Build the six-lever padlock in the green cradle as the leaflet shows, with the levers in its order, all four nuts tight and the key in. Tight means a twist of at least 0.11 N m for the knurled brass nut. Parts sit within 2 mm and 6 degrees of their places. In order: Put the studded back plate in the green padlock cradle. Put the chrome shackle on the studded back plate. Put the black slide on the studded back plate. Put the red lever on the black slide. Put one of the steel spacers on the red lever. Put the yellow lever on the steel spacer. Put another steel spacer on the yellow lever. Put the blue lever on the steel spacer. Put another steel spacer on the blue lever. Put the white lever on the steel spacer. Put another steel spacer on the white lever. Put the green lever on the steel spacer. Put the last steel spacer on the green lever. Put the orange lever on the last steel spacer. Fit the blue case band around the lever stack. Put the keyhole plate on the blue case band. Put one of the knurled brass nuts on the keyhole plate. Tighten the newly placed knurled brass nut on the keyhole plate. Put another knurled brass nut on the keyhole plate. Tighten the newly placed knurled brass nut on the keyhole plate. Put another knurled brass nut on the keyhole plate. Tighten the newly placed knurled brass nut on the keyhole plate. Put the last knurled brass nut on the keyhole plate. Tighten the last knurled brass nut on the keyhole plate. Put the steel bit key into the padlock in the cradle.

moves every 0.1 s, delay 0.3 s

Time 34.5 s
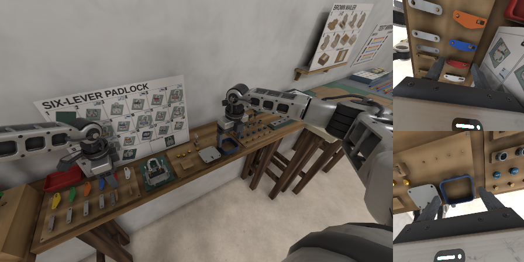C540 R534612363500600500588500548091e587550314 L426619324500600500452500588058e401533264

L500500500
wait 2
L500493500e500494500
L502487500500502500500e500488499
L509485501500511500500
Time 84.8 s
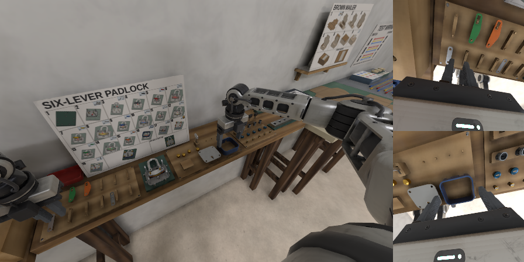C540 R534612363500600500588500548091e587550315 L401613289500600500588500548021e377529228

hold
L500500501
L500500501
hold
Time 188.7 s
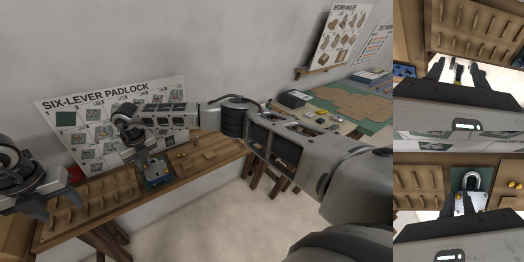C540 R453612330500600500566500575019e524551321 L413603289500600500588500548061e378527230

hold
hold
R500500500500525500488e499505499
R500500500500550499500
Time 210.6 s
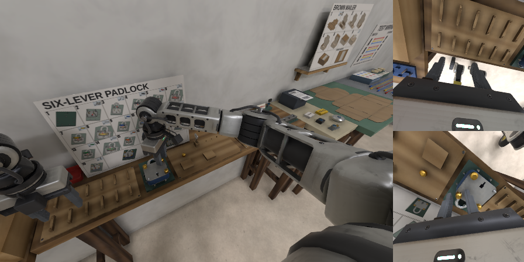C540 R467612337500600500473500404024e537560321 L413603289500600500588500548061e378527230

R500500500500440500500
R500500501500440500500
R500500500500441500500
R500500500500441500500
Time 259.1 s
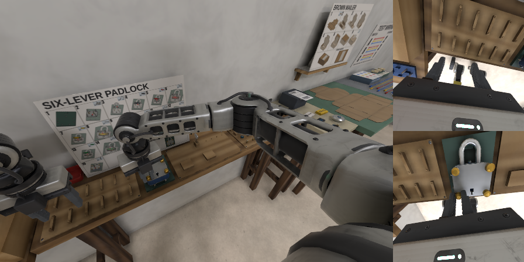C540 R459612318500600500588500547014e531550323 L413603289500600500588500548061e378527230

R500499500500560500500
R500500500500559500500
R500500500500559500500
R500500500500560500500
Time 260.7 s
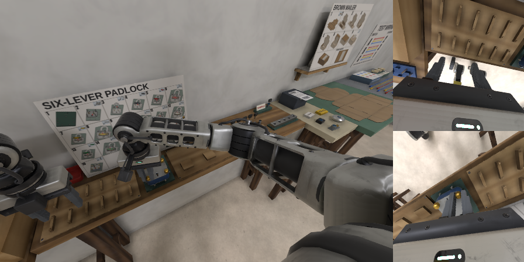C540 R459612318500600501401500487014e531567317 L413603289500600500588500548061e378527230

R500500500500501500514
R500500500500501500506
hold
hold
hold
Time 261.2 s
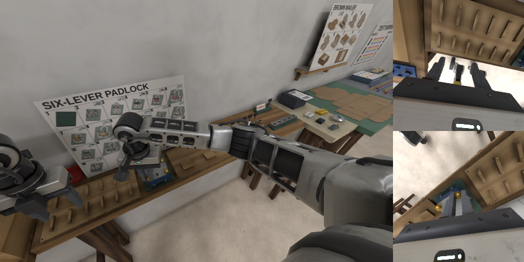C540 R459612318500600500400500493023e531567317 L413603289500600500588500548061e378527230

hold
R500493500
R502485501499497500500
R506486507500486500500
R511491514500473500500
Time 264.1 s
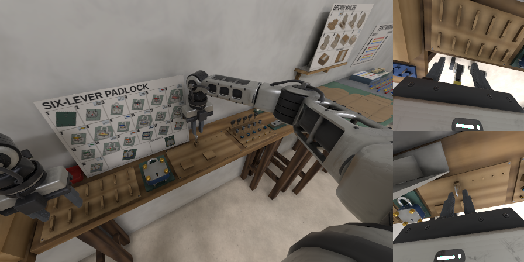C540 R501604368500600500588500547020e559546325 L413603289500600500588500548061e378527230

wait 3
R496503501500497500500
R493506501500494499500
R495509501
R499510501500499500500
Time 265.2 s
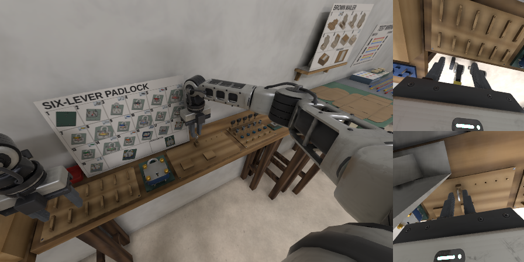C540 R499608368500600500586500552020e556547325 L413603289500600500588500548061e378527230

hold
R500500500500500500480
hold
R500500500
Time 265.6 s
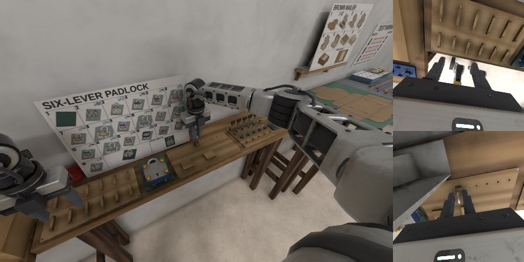C540 R499610368500600500586500552020e556549325 L413603289500600500588500548061e378527230

hold
hold
hold
R500493500
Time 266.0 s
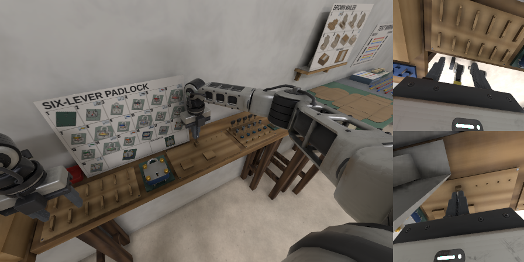C540 R499610368500600500586500552003e556549325 L413603289500600500588500548061e378527230

R499486499
R495480493
R488479485500501500500
R476482471
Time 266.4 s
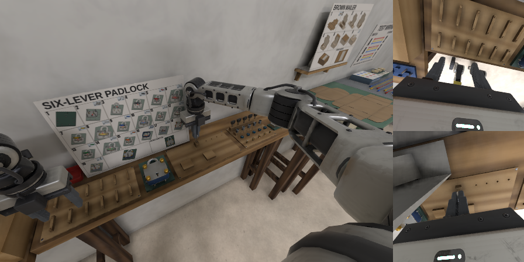C540 R499608368500600500585500552003e556548325 L413603289500600500588500548061e378527230

R470488460500502500500
R466491454
R464491453499502500500
R464491452499502500500
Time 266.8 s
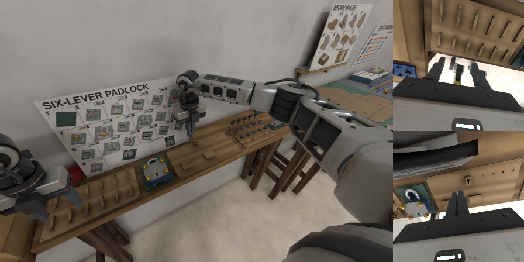C540 R492600359500600500586500551003e556545326 L413603289500600500588500548061e378527230

R465493453500502500500
R468496458500502500500
R473499465e476505497
R481503475499501501500e483507497
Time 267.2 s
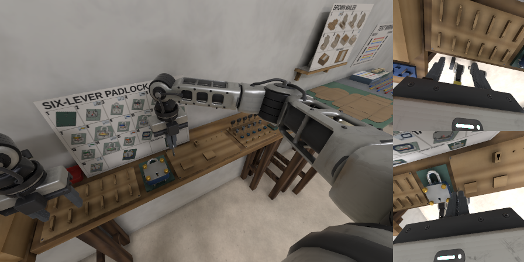C540 R476596338500600500588499548003e549545326 L413603289500600500588500548061e378527230

R489507485e489508497
R495510493e495506498
R498511498500500500500
R500508500
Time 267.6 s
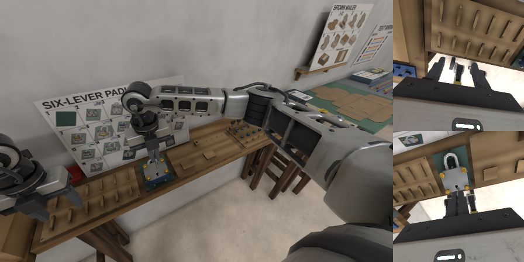C540 R466597325500600500589500546003e538547325 L413603289500600500588500548061e378526230

hold
hold
hold
R500500500
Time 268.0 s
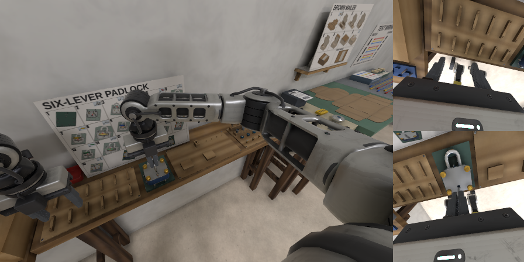C540 R465601324500600500589500546003e537549324 L413603289500600500588500548061e378527230

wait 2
R500502502
R500504503
R500507502
R499510500
R500511500
R500511500
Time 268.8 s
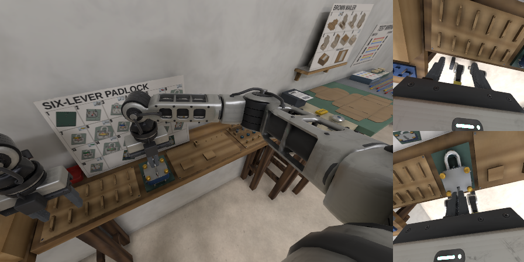C540 R465602324500600500589500546003e537550324 L413603289500600500588500548061e378527230

R500511500
R500510500
R500506500
hold
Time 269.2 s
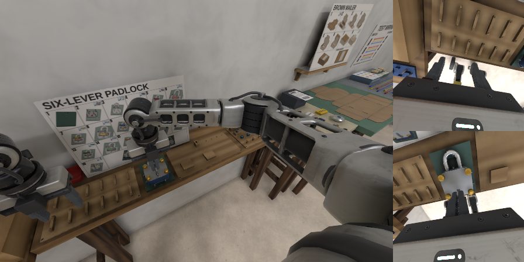C540 R465607324500600500589500546003e537552324 L413603289500600500588500548061e378527230

hold
R500500500500500500514
R500500500500500500508
hold
hold
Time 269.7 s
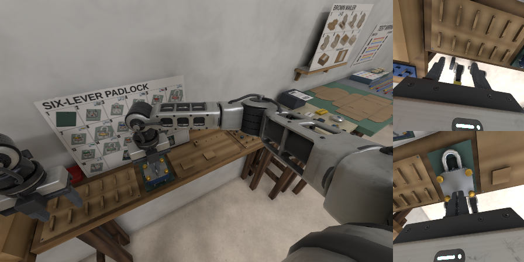C540 R465609324500600500589500546003e537553324 L413603289500600500588500548061e378527230

hold
hold
hold
hold
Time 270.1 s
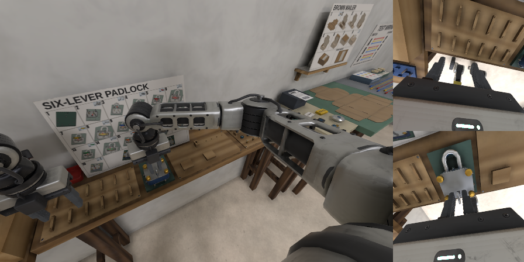C540 R465609324500600500589500546017e537553324 L413603289500600500588500548061e378527230

R500493500
R500484500
R502476500
R506473500
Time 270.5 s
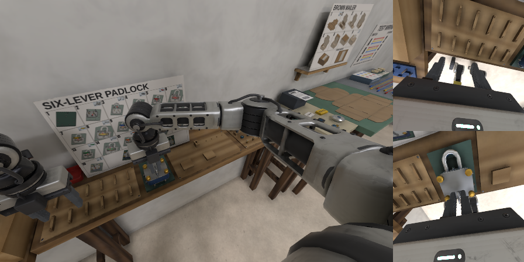C540 R465608324500600500589500546011e537553324 L413603289500600500588500548061e378527230

R518477501
R532483501
R544486501
R549486502
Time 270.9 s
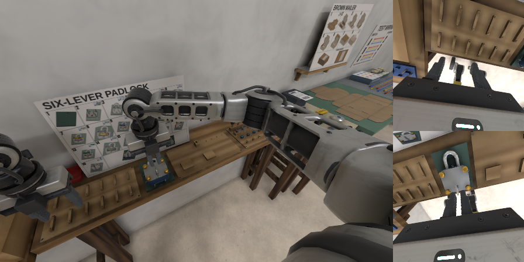C540 R467598324500600500589500546011e538548325 L413603289500600500588500548061e378527230

R547488502
R542490501
R531492500
R520495501
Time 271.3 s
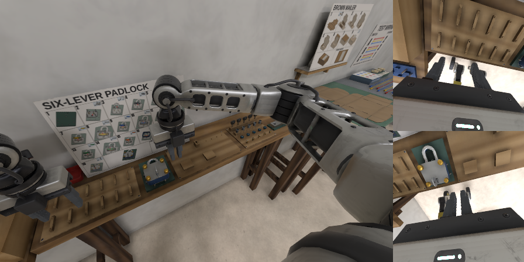C540 R486592325500600500589500546011e555545326 L413603289500600500588500548061e378527230

R510498501
hold
hold
hold
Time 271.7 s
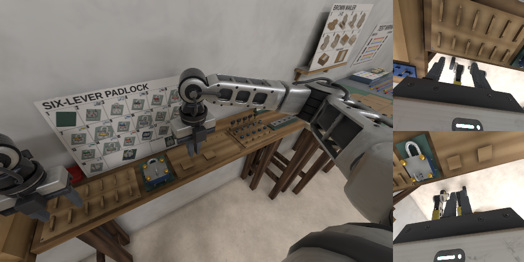C540 R498589326500600500589500546011e569543324 L413603289500600500588500548061e378527230

hold
hold
hold
hold
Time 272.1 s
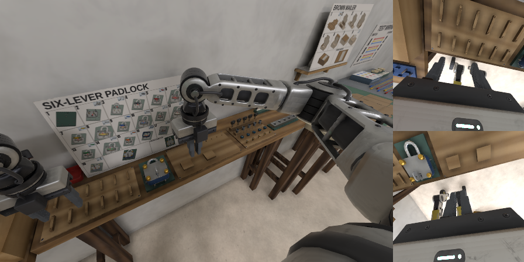C540 R498589325500600500589500546011e570543323 L413603289500600500588500548061e378527230

hold
hold
hold
hold
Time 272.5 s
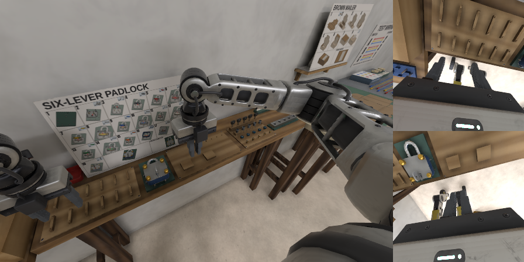C540 R498589325500600500589500546011e570543323 L413603289500600500588500548061e378527230

done
